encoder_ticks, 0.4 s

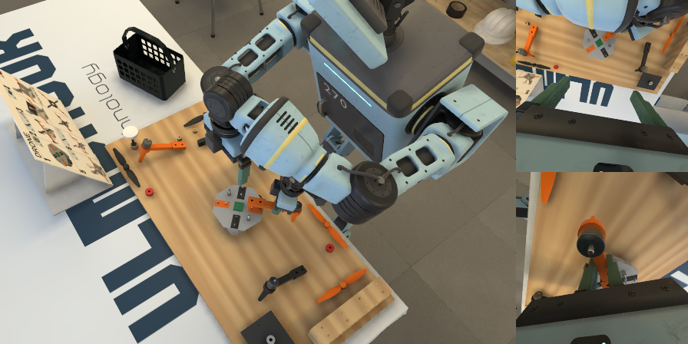R joints 96 0 -99 102 67 -95 -30, 358 49 860, 15 -15 -98, 73 69 1, 17. L joints 122 7 -77 76 -83 107 -109, 499 -1 1144, 0 0 -100, 0 100 0, 110. Torso joints 453. Base. Camera 815 453 1946, -37 -41 -83, -81 59 7
3139,2052,927,3205,2810,967,1705,17,3435,2132,1174,2911,1107,3263,806,110,453,0,0,2048

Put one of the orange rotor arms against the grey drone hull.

3131,2053,921,3199,2801,975,1701,0,3435,2132,1174,2911,1107,3262,806,110,453,0,0,2048
